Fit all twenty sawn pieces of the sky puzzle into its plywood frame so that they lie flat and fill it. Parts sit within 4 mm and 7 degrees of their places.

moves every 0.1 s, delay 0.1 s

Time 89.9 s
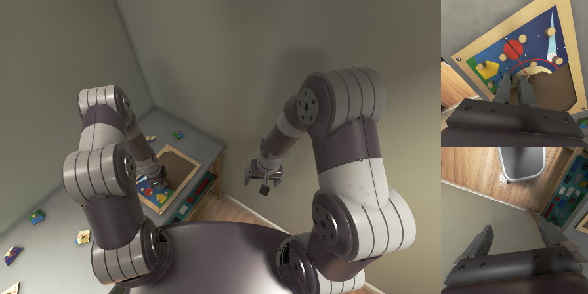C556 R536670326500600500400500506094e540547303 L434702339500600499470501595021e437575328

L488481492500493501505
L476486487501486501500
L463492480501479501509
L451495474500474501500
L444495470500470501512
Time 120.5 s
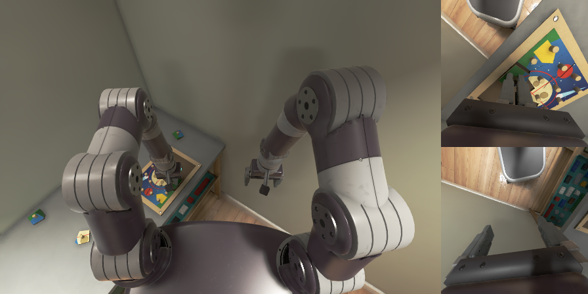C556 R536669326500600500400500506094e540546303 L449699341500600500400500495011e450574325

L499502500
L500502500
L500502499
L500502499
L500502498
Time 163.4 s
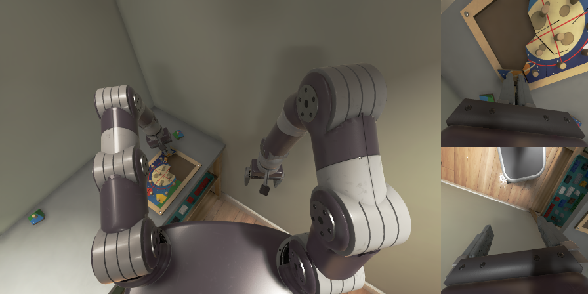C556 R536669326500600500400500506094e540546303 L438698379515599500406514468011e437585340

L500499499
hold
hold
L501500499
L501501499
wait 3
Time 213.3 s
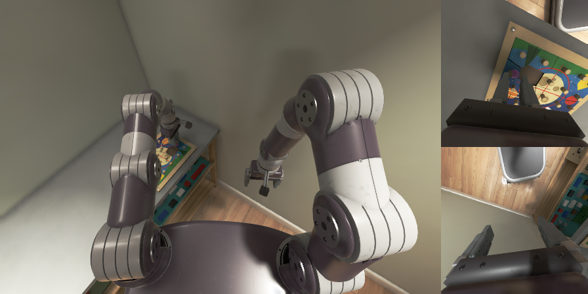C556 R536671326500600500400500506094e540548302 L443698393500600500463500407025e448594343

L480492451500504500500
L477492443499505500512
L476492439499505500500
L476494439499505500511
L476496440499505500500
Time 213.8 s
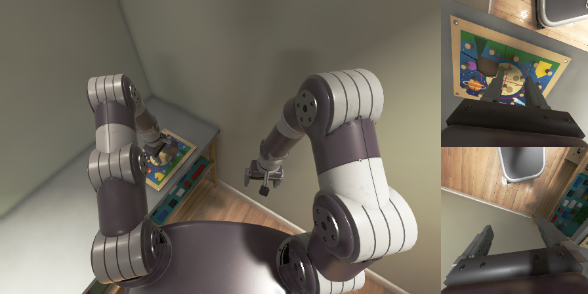C556 R536671326500600500400500506094e540548303 L431694363500600501455501411056e437572335

L476499439499505500500
L477501439499505500500
L477504439499505500500
L476506439499505500500
L478506443499504500505
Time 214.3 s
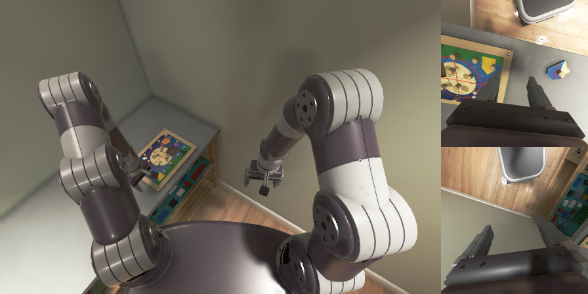C556 R536671326500600500400500506094e540548303 L419694334500600501447500415056e425568327

L480505450499504500500
L484505459499503501497
L489507470500502501500
L493508480
L496507489499501500500
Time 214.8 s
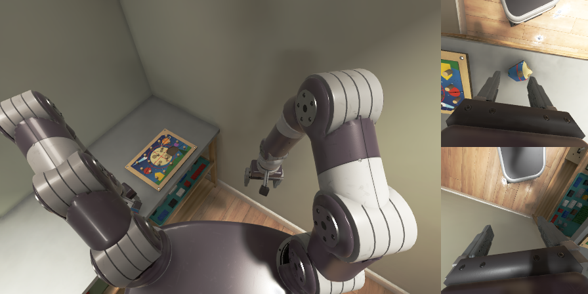C556 R536671327500600500400500506094e540548303 L410698312501600501443501418058e407571317

L498504495
L500501498e505501497
L501499499500500501500
hold
hold
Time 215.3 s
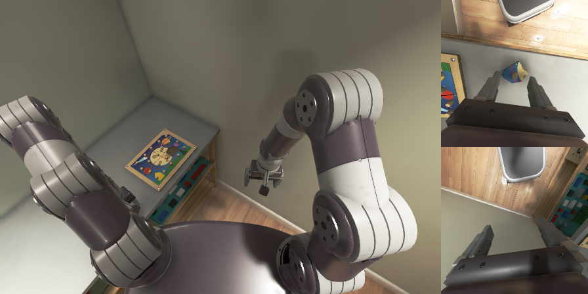C556 R536671327500600500400500506094e540548303 L409700310500600500442500419058e404573315

L501501499500500500490
L501503499
L501504499500500500490
L501505499
L501505499500500500490
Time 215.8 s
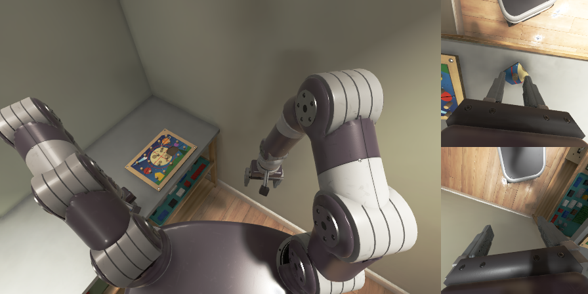C556 R536671327500600500400500506094e540548303 L410702310500600500442500419039e404575316

L501505499
L501505499
L501504499
L501504499
hold
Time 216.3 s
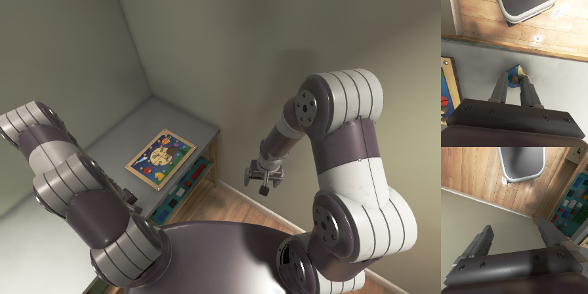C556 R536671327500600500400500506094e540548303 L410705310500600500442500419029e403578317

hold
L500499499501500500471
hold
hold
hold
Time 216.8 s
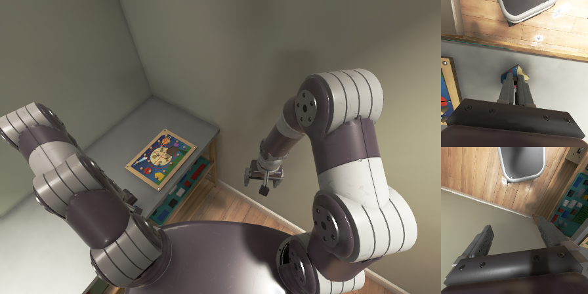C556 R536671327500600500400500506094e540548303 L410705310501600500442501419011e402579317

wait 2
L501496499
L502492501
L504484507500502501500
L507478515500505500500
L513478528500510500500
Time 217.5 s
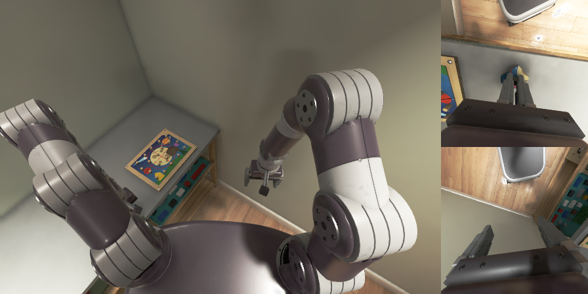C556 R536671327500600500400500506094e541548303 L410702312500600501441500419011e405575317

L518482540500513500500
L521486550500516500500
L523490555500518499500
L525493558500518499500
L526497558500519500500
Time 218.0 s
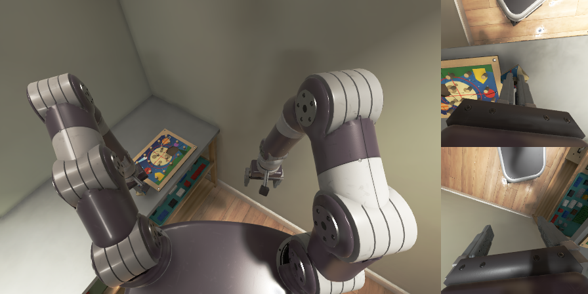C556 R536671327500600500400500506094e540548303 L421693337500600500421500439011e427567328

L527500559501519500500
L525503558501518499500
L524505558501518499500
L523507555501518500500
L521506548501515500500
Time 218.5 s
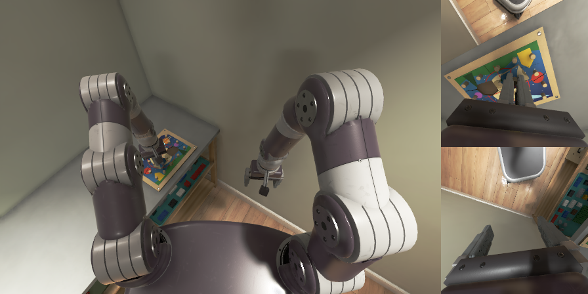C556 R536671326500600500400500506094e540548303 L434694368500600499405500469011e441577337

L517506539501512500500
L512508528501509500500
L507511517501506500500
L503509509
L501506503501501500500
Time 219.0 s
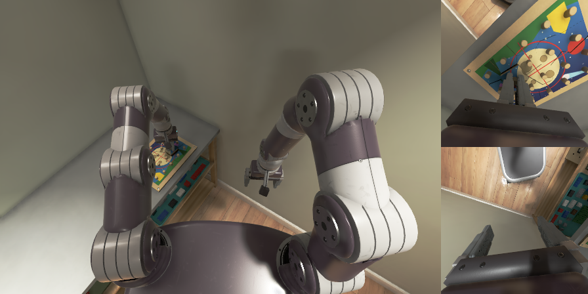C556 R536671326500600500400500506094e540548302 L441699384500600499401500486011e445588342

hold
hold
hold
L500500499
L500501499
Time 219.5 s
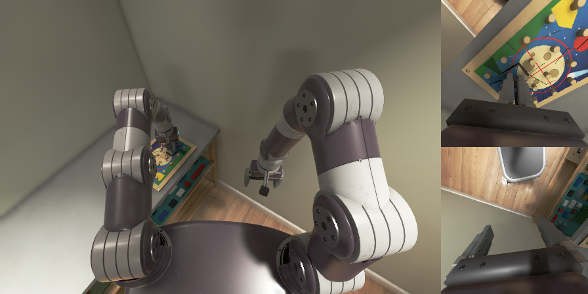C556 R536671326500600500400500506094e540548303 L441700385500600500401500487011e445588342

L500501499
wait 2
L501499499
hold
L500500499
L499501499
L499502499
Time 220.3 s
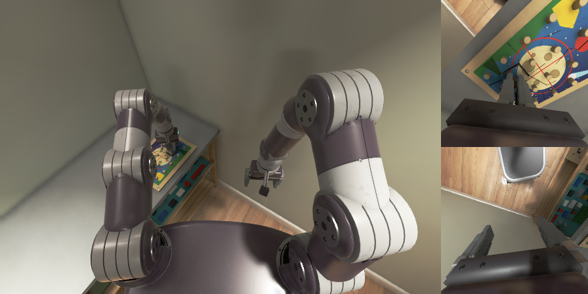C556 R536671326500600500400500506094e540548302 L441701385500600500401500487011e445589342

L500502499
L500502499
L501502499
L501502499
L500503500
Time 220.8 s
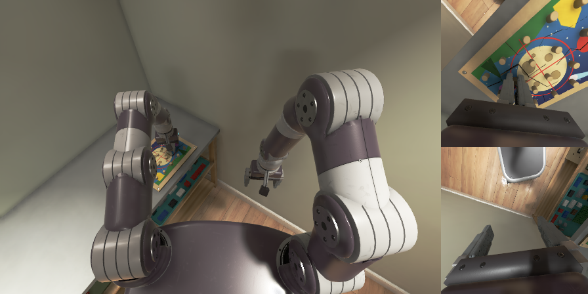C556 R536671326500600500400500506094e540548302 L440703385500600500401500487011e445591342

L500503500
L500502499
L500502499
L500502499
L500503499
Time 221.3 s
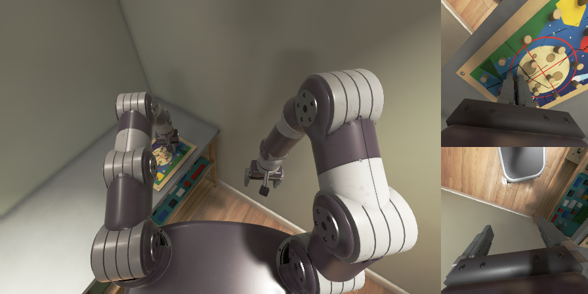C556 R536671326500600500400500506094e540548303 L440704385500600500401500487011e445592343

hold
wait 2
L500499500500500500514
L500499500500500500510
hold
hold
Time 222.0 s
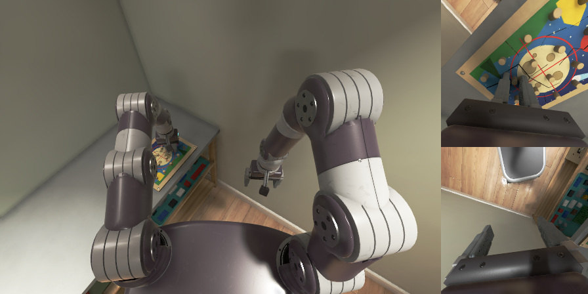C556 R536671326500600500400500506094e540548302 L440704385500600500401500487021e445592342

L501498498
L501497498
L500489497
L499478495
L498469490
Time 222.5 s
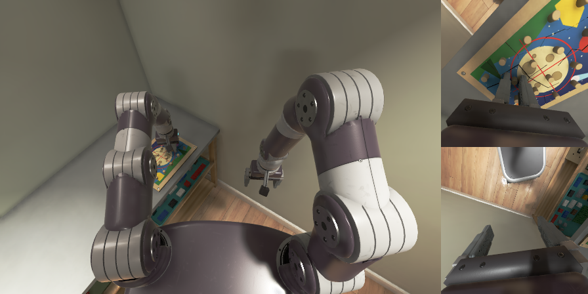C556 R536671326500600500400500506094e540548302 L440703385500600500401500487021e445590342

L498465482
L496463473
L495462465
L494462459
L493465457
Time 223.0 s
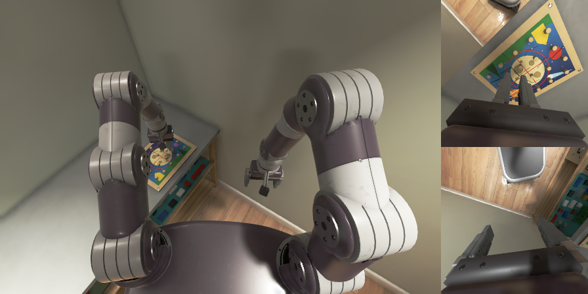C556 R536671326500600500400500506094e540548302 L438684374500600501401500487021e444569334

L493469460
L494474463
L496481469499500499506
L497490476
L498496484499500500540
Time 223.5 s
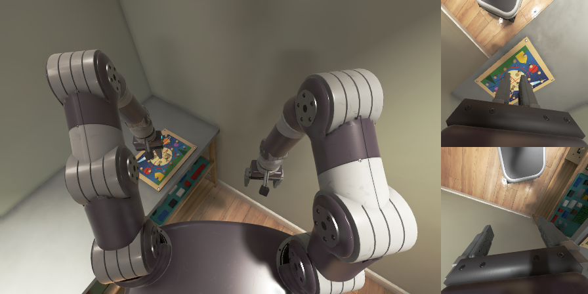C556 R536671326500600500400500506094e540548303 L435669353501600501401501487027e442550319

L499498492499500500540
L500499496499500500538
hold
hold
hold
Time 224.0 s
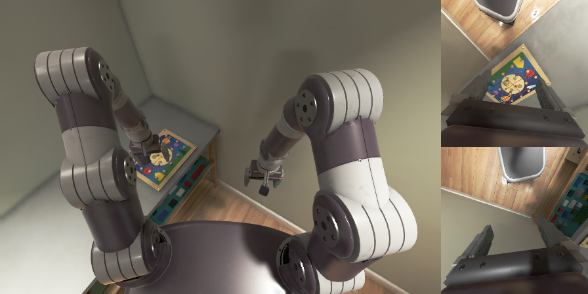C556 R536671326500600500400500506094e540548303 L435669350501600500401501487094e441549319

hold
hold
hold
hold
hold
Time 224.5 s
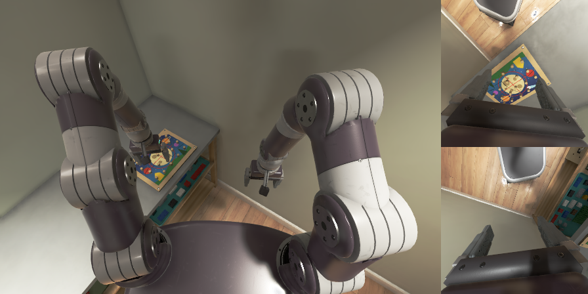C556 R536671326500600500400500506094e540548303 L435669350501600500401501487094e441550319

hold
hold
hold
hold
hold
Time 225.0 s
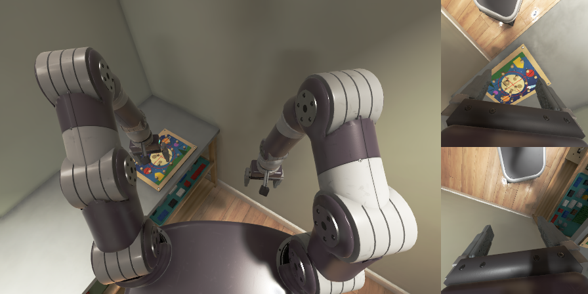C556 R536671326500600500400500506094e540548303 L435669350501600500401501487094e441550319

done
